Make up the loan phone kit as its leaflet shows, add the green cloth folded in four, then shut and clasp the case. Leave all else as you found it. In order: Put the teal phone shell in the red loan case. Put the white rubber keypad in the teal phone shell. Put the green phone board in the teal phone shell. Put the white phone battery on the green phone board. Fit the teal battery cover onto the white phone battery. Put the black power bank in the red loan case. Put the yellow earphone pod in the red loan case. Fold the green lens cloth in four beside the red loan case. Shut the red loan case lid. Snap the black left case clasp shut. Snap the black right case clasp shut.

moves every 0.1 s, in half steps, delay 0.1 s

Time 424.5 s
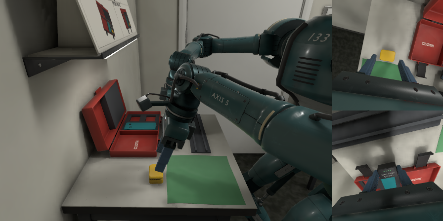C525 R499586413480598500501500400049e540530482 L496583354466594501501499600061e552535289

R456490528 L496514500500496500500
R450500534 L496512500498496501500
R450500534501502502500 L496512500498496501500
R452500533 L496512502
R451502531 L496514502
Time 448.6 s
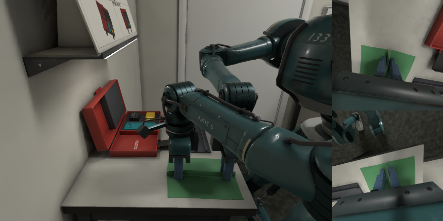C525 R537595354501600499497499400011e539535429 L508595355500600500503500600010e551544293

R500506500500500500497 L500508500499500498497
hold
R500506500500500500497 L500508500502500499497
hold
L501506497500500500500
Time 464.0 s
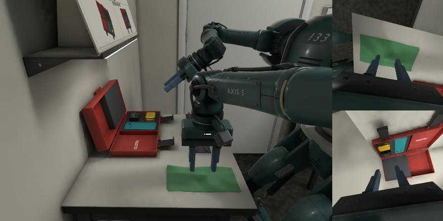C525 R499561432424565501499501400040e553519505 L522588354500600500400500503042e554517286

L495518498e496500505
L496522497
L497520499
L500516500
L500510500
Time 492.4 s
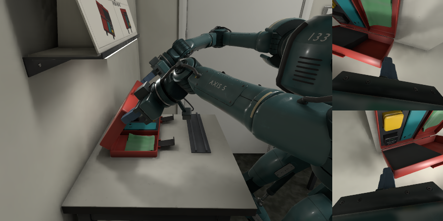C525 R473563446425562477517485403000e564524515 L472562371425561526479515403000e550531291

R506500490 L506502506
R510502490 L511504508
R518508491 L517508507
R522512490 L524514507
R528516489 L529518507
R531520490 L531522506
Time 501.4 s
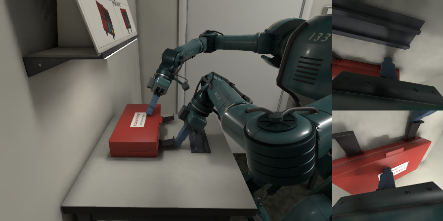C525 R483580415462582458516461409000e548528499 L507592387453588500498499400000e540544312

hold
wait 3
L497500499
L496498500
L496496500
L496494500
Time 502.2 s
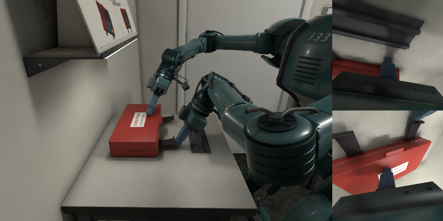C525 R483580415462582458516461409000e548528499 L507592387453588500498499400000e540544312

L494490501
L493490499
L491490500
L491492500
L492492502
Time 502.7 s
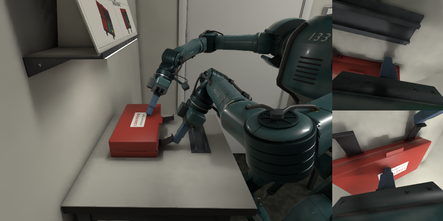C525 R483580415462582458516461409000e548528499 L506589387453588500498499400000e539542312

L492492502
L491492500
L491492500
L491492500
L489492501
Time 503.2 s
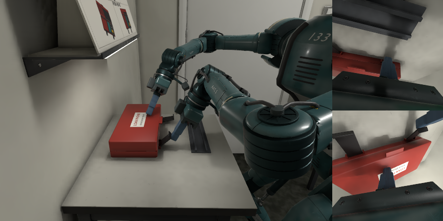C525 R483580415462582458516461409000e548528499 L504587387453588500498499400000e539541313

L488494499
L488494499
L488494499
L488496499
L488496499
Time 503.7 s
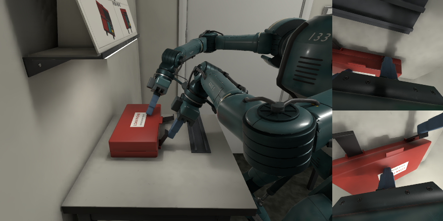C525 R483580415462582458516461409000e548528499 L501585387453588500498499400000e538540313

L488496499
L487496500
L488498499
hold
hold
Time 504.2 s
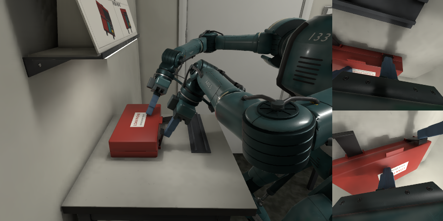C525 R483580415462582458516461409000e548528499 L499584387453588500498499400000e538539313

hold
hold
L498502501
L496502500
hold
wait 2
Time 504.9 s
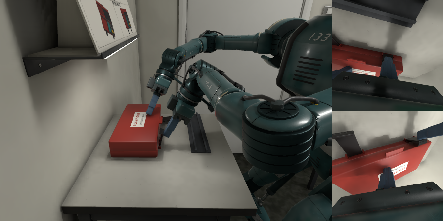C525 R483580415462582458516461409000e548528499 L499584387453588500498499400000e538539313

L497502499
L493500499
L489500501
L489500501
L491500500
L493500499
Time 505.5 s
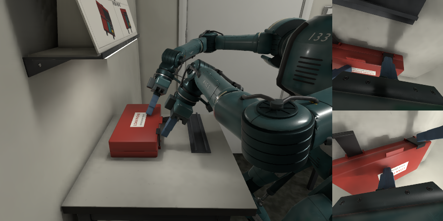C525 R483580415462582458516461409000e548528499 L497584387453588500498499400000e538539313

L493500499
L493500499
L491500500
L489500501
R502520499 L488500499
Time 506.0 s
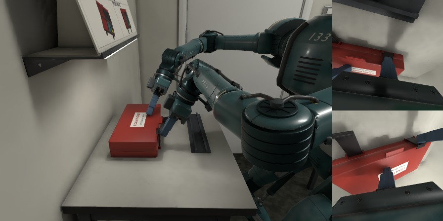C525 R483580415461582458516461409000e548528499 L496583387454589500497499400000e538539314

L486500499
hold
R502520499 L487502500
hold
L488502499
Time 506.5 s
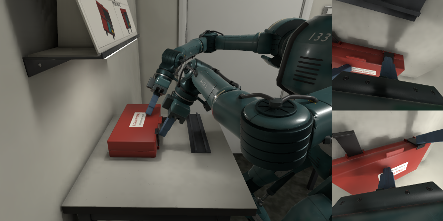C525 R483580415461582458516461409000e548528499 L496584388454589500497499400000e538539314

hold
L487500498
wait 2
L490500499
R504512498 L495500498
R504504500 L502498499
R512494505505500497500 L511496499501500502500
R517484511508502498500 L518492499503502501500
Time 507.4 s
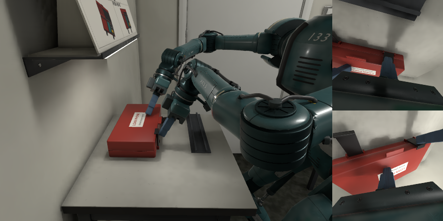C525 R483580415461582458516462409000e548528499 L495583387453588500498499400000e538539314

R526486518512506501500 L513484502508504498500e504492486
R528492523514508501500 L505478504512506498500e505488484
R530500527516508500500 L498476505512506498500
R531502529517508502500 L497478506512506498500
R532502526517508502500 L490482510514506497500
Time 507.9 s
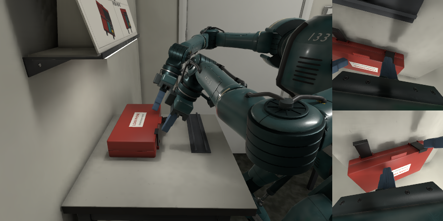C525 R490577421459587471511473404000e551523502 L498579388455589509493507400000e539537310

R533502523514508501500 L484488513514506497500
R535504518514506501500 L481494515512506498500
R535508515514506501500 L479496516513506500500
R538510511513506500500 L480498518513506500500
R537510510512506501500 L479498516512506498500
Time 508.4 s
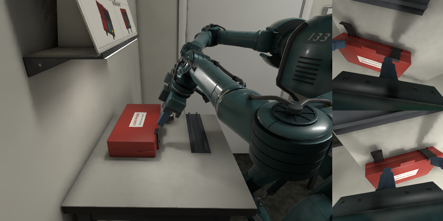C525 R499578426456589485505486401000e552521503 L493576392457587523488519403000e540539308

R537508510513506502500 L480498518511508499500
R537508510513506502500 L478498519511506499500
R537510510513506500500 L481500519512506498500
R534514509513506500500 L481500519512506498500
R526522506 L480504518511506499500
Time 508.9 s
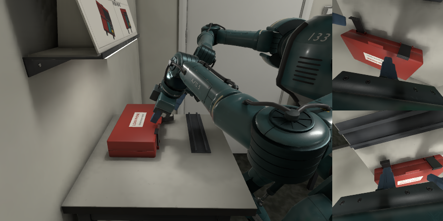C525 R509581428455589498500497400000e550520502 L488576396460585534483530406000e540541310

R517532502504502500500 L480506518509504500500
R510536501 L483508516509504500500
R506534499 L487508514
R502526499 L491508512504502500500
R500520500 L494506510
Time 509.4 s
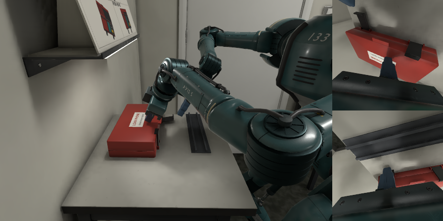C525 R512588429455589501498501400000e550524500 L483577401462583541480536409000e539543312

hold
hold
R500500500
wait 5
L501498502
hold
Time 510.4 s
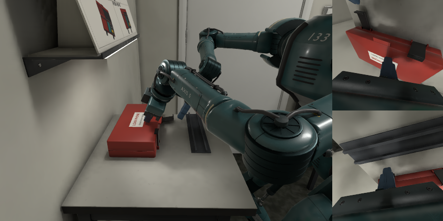C525 R512590429455589501499501400000e549525500 L483578401462583542480537409000e539544313

hold
hold
R496506502 L500502500
R494512501 L499504498
R492514502 L499506498
R493510499
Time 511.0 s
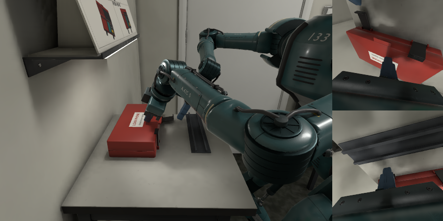C525 R511592429455589501498501400000e549526500 L483578401462583542480537409000e539544313

R493506499 L502504499
R496504500
hold
hold
hold
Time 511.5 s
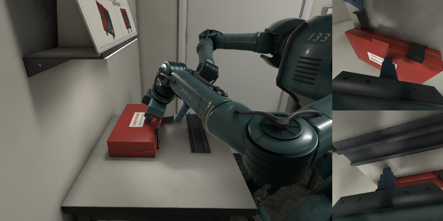C525 R510593429455589501499501400000e549527500 L483579401462583542480537409000e540544312

L500504500
L500508500
L500514500
L500518500
L500518500
L500518500
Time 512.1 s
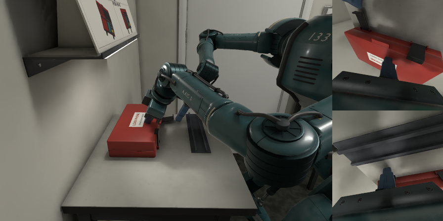C525 R510593429455589501498501400000e549527500 L483579401462582543479538410000e540545312

hold
L500520500
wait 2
R497502499
R495502498
hold
R496502500
R494502501
R494502501
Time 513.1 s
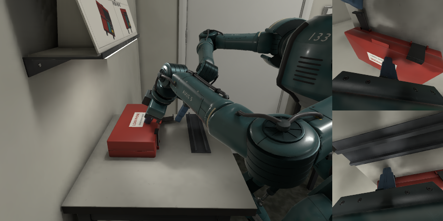C525 R510593429455589501498501400000e549527500 L483579401462582543479538410000e540545312

R494500501
R494500501
R493500499
R494502501
R494502501
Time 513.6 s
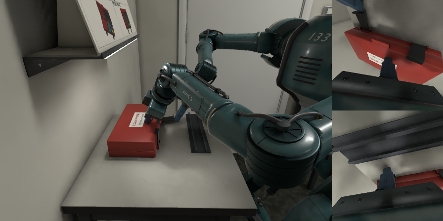C525 R508593429455589501498501400000e549527500 L483579401462582543479538410000e540545312

hold
R496502500
R500502500
R500502500
hold
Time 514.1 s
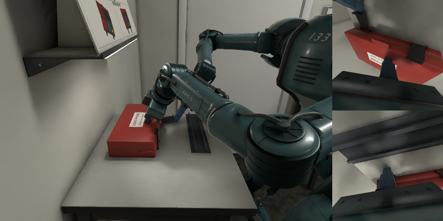C525 R508593429455589501499501400000e549527500 L483579401462582543479538410000e540545312

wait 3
R497500499
R496498500
R496496500
R494492501
R493492499
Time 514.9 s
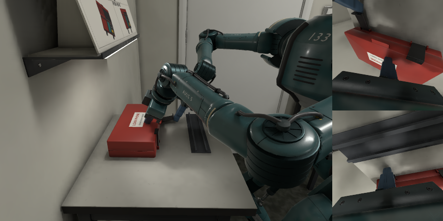C525 R508592429455589501499501400000e549526500 L483579401462582543479538410000e540545312

R493490499
R493492499 L500522500
R494492501
R492492502
R491492500 L500522500498500496500
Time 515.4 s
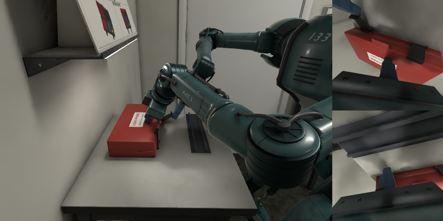C525 R506590429455589501499501400000e549525500 L483579401461582543479538410000e540545312

R491492500
R491492500
R491492500
R491492500
R489494501
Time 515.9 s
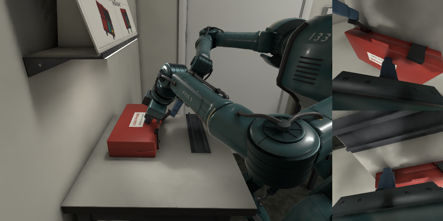C525 R504587429455589501499501400000e549524500 L483579401462582543479538410000e540545312

R489494501
R488496499
R488496499
R488496499
R487496500
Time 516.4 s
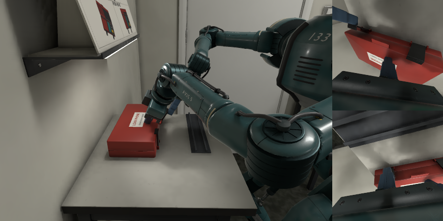C525 R502586429455589501498501400000e549523499 L483579401462582543479538410000e540545312

R487496500
R487496500
R487496500
R486496499
R488498499
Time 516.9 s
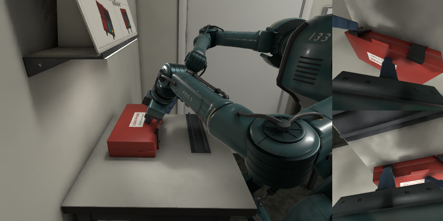C525 R499584429455589501499501400000e548522498 L483579401462582543479538410000e540545312

R488500499
R489500501
R491500500
R491502500
R489502501
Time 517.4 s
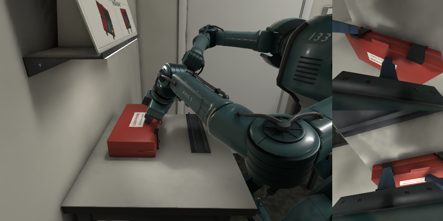C525 R497584429455589501499501400000e548522498 L483579401462582543479538410000e540545312

R488500502
R488500502
R485500501
R485502501
R498502501500500500500
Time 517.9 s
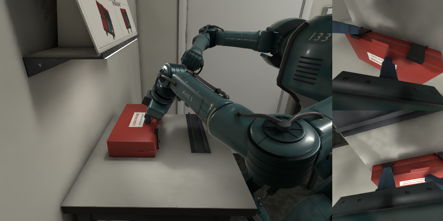C525 R496584429456590501499501400000e548522498 L483579401461582543479538410000e540545312

hold
hold
hold
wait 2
R507500501499500503500 L503510501
R514498501 L504498500
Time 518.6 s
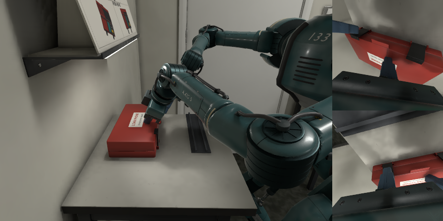C525 R497584429455590501499501400000e548522498 L483579401461582543479538410000e540545312

R523490501 L510480497
R528484501 L512466493
R521488500 L508470493
hold
R500500500
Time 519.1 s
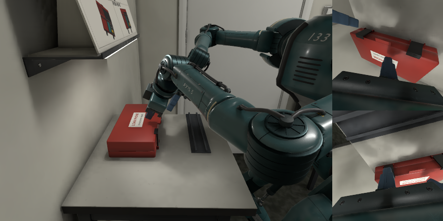C525 R502582429454589501499500400000e549521500 L485574400463583542480537409000e540543311

hold
R503500501500500500540 L502498499500500500540
R505494504501500502540 L510494490496498502540
R509486509501500502540 L520490478493496504540
R518476513500500504540 L534484466489494506540
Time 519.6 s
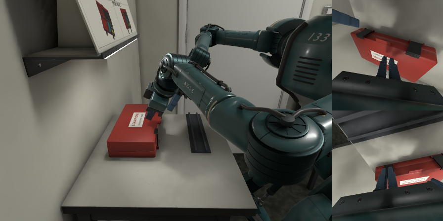C525 R502581430454589501499500400010e549521500 L485574400462583541480536409012e540542311

R523472517500500504540 L543480457488492507540
R526470518500500504540 L546478450485490506540
R524472519500500504540 L546480450483492507540
R524472519500500504534 L545480453483492507532
R526472518500500504500 L545480453483492507500e511474474
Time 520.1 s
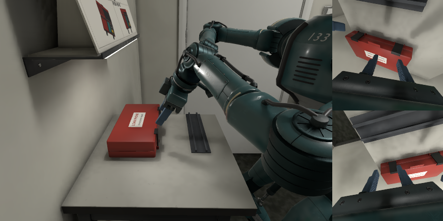C525 R509573434450587501499500400059e555517507 L497568387454584527485523404062e544537301

R526470515500500504500 L547480452485490506500e512474475
R526470515500502504500 L550480453485490506500e512476475
R525470516500500504500 L550478453485492506500
R525470516500500504500 L545476453483492507500
R523472517500500504500 L543478457485492506500
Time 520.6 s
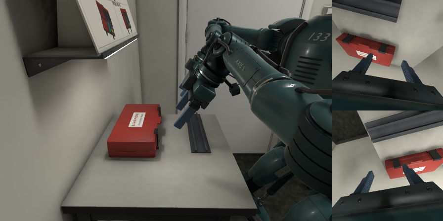C525 R515566438447585501499500400080e560515511 L508563376448584514491511401080e546532296

R519476515500500504500 L541480462487492505500
R516482512 L533484469488494504500
R512486509501500502500 L523488476493496504500
R507492505 L513494486496496502500
R504498503
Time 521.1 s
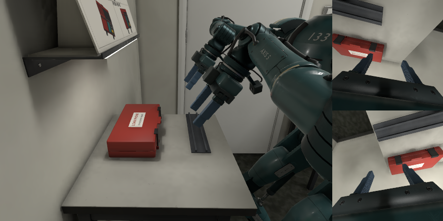C525 R520560442444583501499500400080e565513515 L518558367443582501497500400080e548528292

hold
hold
hold
hold
hold
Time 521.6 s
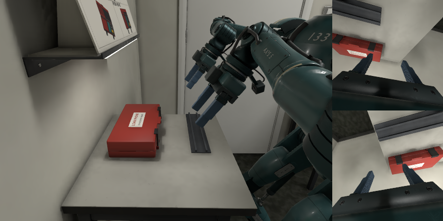C525 R520560442444583501499500400080e565513515 L518558366443582500498499400080e548528292

hold
hold
hold
hold
hold
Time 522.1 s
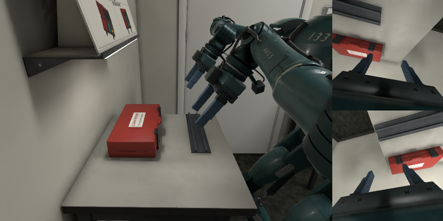C525 R520560442444583501499500400080e565513515 L518558366443582500498499400080e548528292

done
